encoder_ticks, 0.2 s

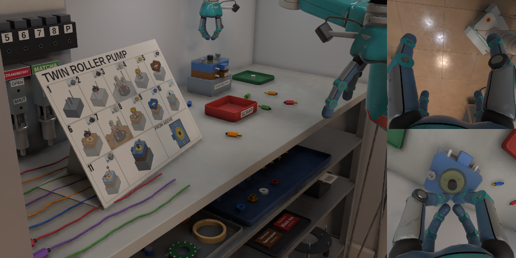R joints 89 83 -88 35 104 -98 -55, 439 -701 199, -1 0 -100, 90 43 -1, 12, tips 0 -14 118, 12 0 117, 0 12 117, -12 0 117. L joints 88 69 -50 105 -72 112 -30, 418 280 265, 0 0 -100, 0 -100 0, 126, tips 0 73 123, 73 0 123, 0 -73 123, -73 0 123. Torso joints 409. Base. Camera 809 845 484, -18 -91 -37, -98 19 1
3063,2994,1051,2451,3231,934,1425,12,0,-14,118,12,0,117,0,12,117,-12,0,117,3045,2833,1483,3239,1231,3320,1709,126,0,73,123,73,0,123,0,-73,123,-73,0,123,409,0,0,2048

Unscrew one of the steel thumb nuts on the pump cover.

3083,3006,994,2460,3269,952,1678,34,0,-24,123,25,0,123,0,25,123,-25,0,123,3048,2833,1484,3236,1233,3323,1709,126,0,73,123,73,0,123,0,-73,123,-73,0,123,406,0,0,2048
